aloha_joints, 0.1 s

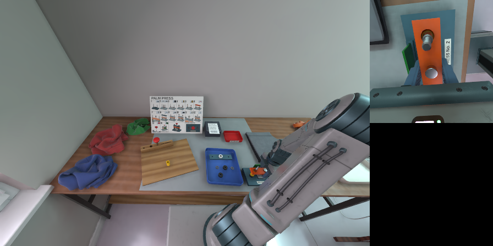R joints 58 32 14 123 -17 26 -121, 346 -300 866, 0 0 -100, -100 1 0, 36. Torso joints 535. Base. Head 0 42. Camera 7 150 1553, 74 0 -67, 0 -100 0
[1.009, 0.561, 0.237, 2.149, -0.289, 0.462, -2.104, 0.33, 0.535, 0.000, 0.000, 0.000, 0.002, 0.734]

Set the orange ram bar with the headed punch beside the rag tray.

[1.013, 0.551, 0.244, 2.146, -0.284, 0.476, -2.107, 0.00, 0.535, 0.000, 0.000, 0.000, 0.003, 0.734]
